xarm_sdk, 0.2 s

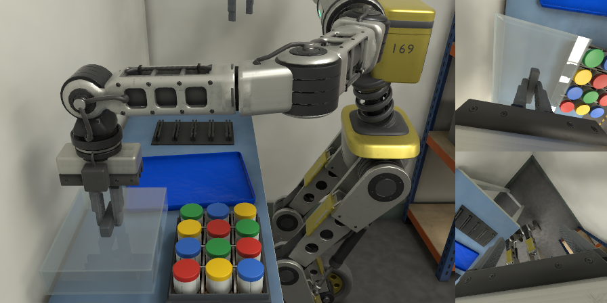R 331 -304 267, 0 0 -100, -34 -94 0, 110. L 442 548 118, 0 0 -100, -99 -15 0, 15. Base. Camera 191 1054 533, 11 -87 -48, -99 -13 1
right.set_servo_cartesian([331.0, -304.0, 267.2, 179.8, 0.1, -20.1])
right.set_gripper_position(850)
left.set_servo_cartesian([442.5, 548.4, 117.9, -179.9, -0.3, -81.2])
left.set_gripper_position(119)
base.move(0.0, 0.0, 0.0)

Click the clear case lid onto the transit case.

right.set_servo_cartesian([330.9, -304.1, 267.2, 179.8, 0.1, -20.1])
left.set_servo_cartesian([440.5, 548.2, 143.9, -180.0, -0.2, -81.2])
left.set_gripper_position(2)
base.move(-0.2, 0.0, 0.0)
